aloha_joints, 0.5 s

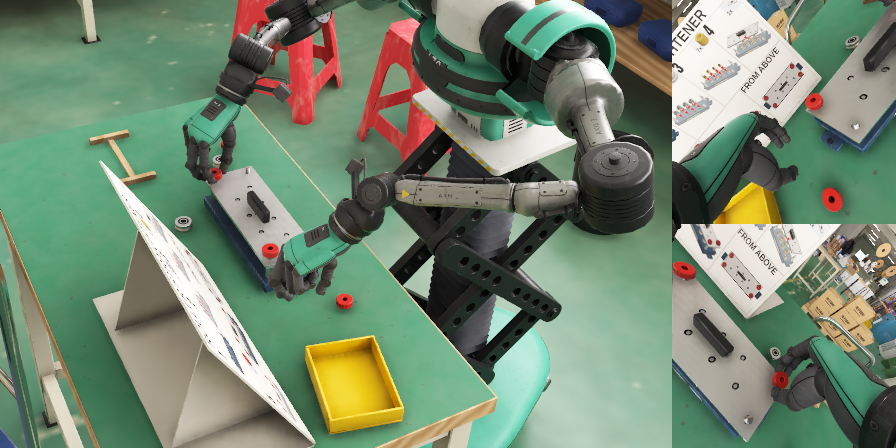R joints 45 44 -46 118 37 -77 36, 501 -116 82, 0 0 -100, 95 30 0, 21, tips 15 27 125, 24 61 126, 6 64 126, -10 40 66, -22 39 60. L joints 95 71 -106 120 54 -45 45, 486 214 65, 0 0 -100, -94 33 0, 36, tips 15 -22 124, 24 -72 125, 6 -72 125, -10 -40 66, -22 -39 59. Torso joints 244. Base. Camera 997 1160 1053, -40 -67 -62, -88 48 5
[1.663, 1.234, -1.848, 2.095, 0.945, -0.794, 0.779, 0.37, 0.015, -0.022, 0.124, 0.024, -0.072, 0.125, 0.006, -0.072, 0.125, -0.010, -0.040, 0.066, -0.022, -0.039, 0.059, 0.779, 0.763, -0.799, 2.051, 0.646, -1.338, 0.634, 0.22, 0.015, 0.027, 0.125, 0.024, 0.061, 0.126, 0.006, 0.064, 0.126, -0.010, 0.040, 0.066, -0.022, 0.039, 0.060, 0.244, 0.000, 0.000, 0.000]

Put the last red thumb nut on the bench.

[1.732, 1.181, -1.804, 2.048, 1.273, -0.769, 0.355, 0.37, 0.015, -0.021, 0.125, 0.023, -0.073, 0.126, 0.007, -0.072, 0.125, -0.010, -0.040, 0.066, -0.021, -0.039, 0.059, 0.781, 0.759, -0.800, 2.051, 0.638, -1.347, 0.643, 0.03, 0.017, 0.050, 0.118, 0.022, 0.050, 0.122, 0.006, 0.055, 0.122, -0.010, 0.040, 0.060, -0.020, 0.039, 0.054, 0.244, 0.000, 0.000, 0.000]
